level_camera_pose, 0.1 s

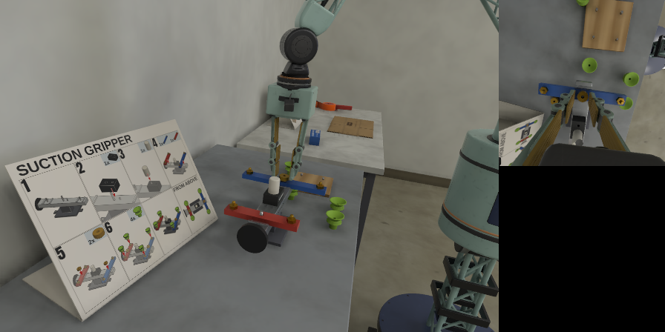R 124 366 878, 0 100 0, 94 0 -35, 38. Base. Camera 500, 2 38 92, 100 -6 0
R531592469500600500594500465038 B500500500

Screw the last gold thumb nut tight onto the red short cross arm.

R528587469500600500598500483038
